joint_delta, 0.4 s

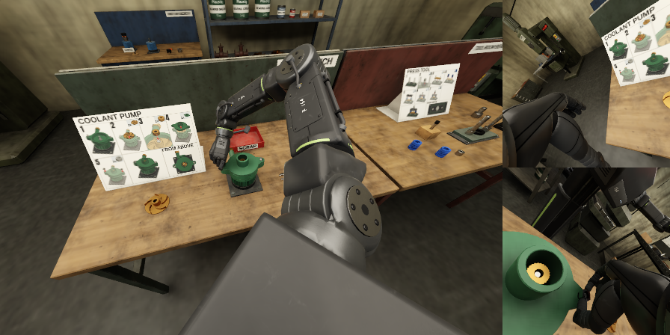R joints -57 122 19 83 -18 69 42, 439 -367 122, 12 14 -98, -45 89 7, 8, tips 15 24 90, 15 51 92, 6 38 53, -8 36 47, -18 36 43. L joints 104 37 -90 105 68 -81 69, 559 102 305, 0 0 -100, -100 0 0, 81, tips 13 10 103, 18 -89 104, 3 -90 105, -11 -90 102, -24 -88 86. Torso joints 750. Base. Head -56 48. Camera 99 -67 599, 38 -56 -74, -83 -56 0

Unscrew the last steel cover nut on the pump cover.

R624439394607526307716509t499493500i499506500m500499503r500500500l500500501 B500500500 E501500
